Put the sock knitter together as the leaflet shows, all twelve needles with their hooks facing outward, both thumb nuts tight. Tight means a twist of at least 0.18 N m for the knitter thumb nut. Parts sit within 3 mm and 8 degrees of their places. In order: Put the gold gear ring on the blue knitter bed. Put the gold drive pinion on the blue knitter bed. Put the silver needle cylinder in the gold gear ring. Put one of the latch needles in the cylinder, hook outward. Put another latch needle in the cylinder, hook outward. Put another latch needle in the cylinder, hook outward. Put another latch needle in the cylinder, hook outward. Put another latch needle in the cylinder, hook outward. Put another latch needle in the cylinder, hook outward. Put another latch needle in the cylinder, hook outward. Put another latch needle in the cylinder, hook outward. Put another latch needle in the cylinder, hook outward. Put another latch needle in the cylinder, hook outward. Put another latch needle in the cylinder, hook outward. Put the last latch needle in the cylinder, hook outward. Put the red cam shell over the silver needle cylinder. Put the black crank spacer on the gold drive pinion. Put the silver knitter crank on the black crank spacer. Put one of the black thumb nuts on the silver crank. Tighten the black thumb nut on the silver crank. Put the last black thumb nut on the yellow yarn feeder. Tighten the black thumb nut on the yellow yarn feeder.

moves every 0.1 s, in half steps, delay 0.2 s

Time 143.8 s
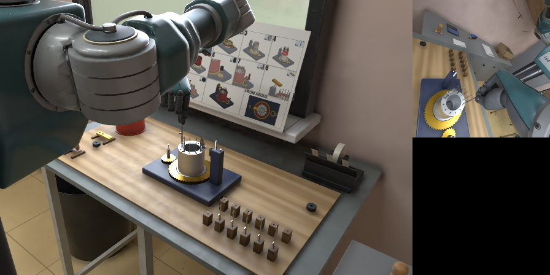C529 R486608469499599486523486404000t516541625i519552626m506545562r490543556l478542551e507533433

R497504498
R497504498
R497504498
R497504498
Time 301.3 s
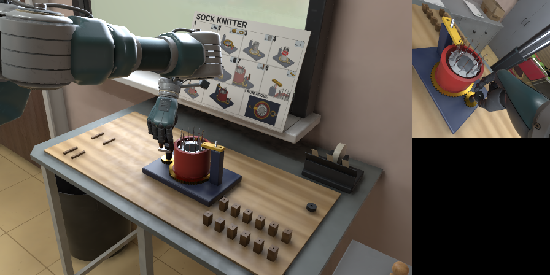C529 R476638487500600501479501402002t504535625i528559626m506545570r490542562l479541557e496558441

Rt513512496i494488495
Rt513514495i495487495
Ri497486495
hold
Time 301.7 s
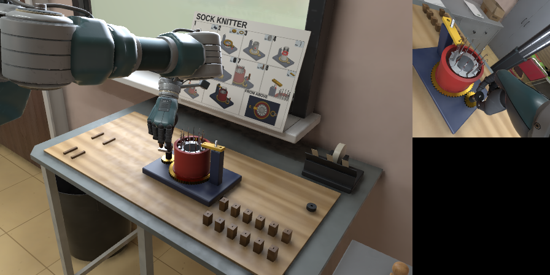C529 R476638486500600501479501402009t509530625i521563626m506545570r490542562l479541557e496558441

Rt504499500i498501500
Rt502496500i498504500
Rt499496500i499504500
R498500499t494498499i504502499
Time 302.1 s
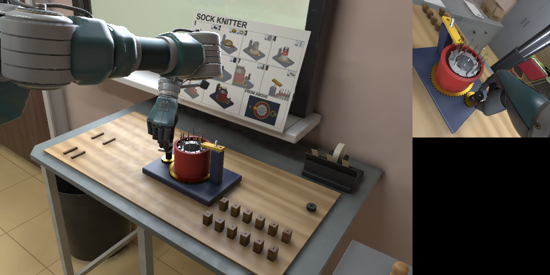C529 R475639487500600501480501402011t517529625i516565626m506545570r490542562l479541557e496558441

Rt488502500i511498500
Rt485506500i515494500
Rt488508500i512492500
Rt496509499i504491499
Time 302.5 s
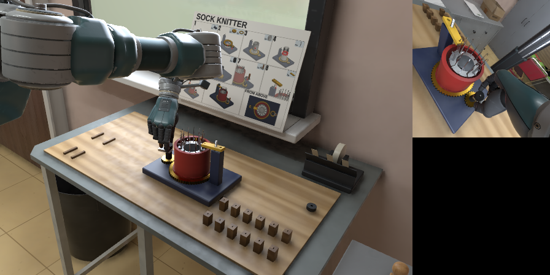C529 R476639487500600501479501402015t511526624i519568625m506545570r490542562l479541557e496558441

Rt505512499i496489498
Rt510514498i492487496
Rt512509499i494490497
Rt512508499
